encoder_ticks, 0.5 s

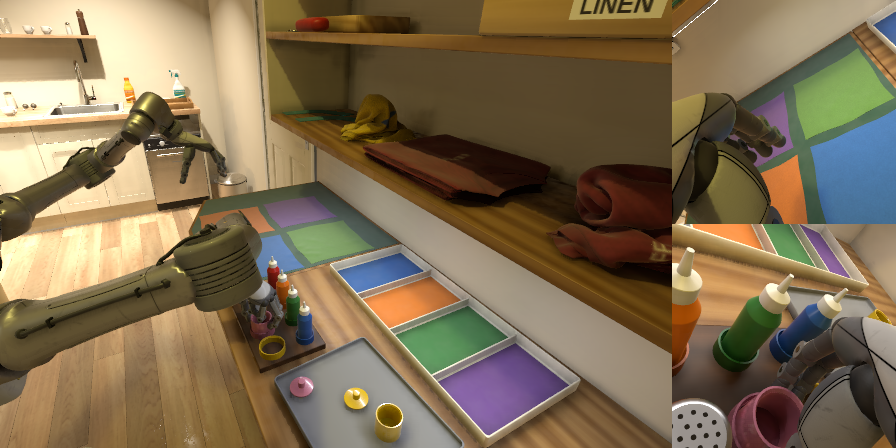R joints 99 50 -96 105 -107 94 -51, 587 -176 59, 0 0 -100, 57 -82 0, 44, tips 13 18 134, 26 79 135, 7 78 135, -11 47 60. L joints 74 62 -34 116 71 -103 61, 637 245 302, 0 0 -100, -100 0 0, 104, tips 9 10 133, 25 -112 135, 7 -113 135, -11 -113 131. Torso joints 581. Base. Camera 280 -839 699, 56 69 -46, 78 -62 2
3179,2620,954,3237,835,3112,1468,44,13,18,134,26,79,135,7,78,135,-11,47,60,2892,2754,1659,3373,2851,871,2739,104,9,10,133,25,-112,135,7,-113,135,-11,-113,131,581,0,0,2048

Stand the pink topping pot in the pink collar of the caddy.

3179,2620,955,3238,835,3113,1469,63,12,9,134,26,92,135,7,91,135,-11,45,65,2892,2754,1659,3373,2851,871,2739,104,9,10,133,25,-112,135,7,-113,135,-11,-113,131,581,0,0,2048
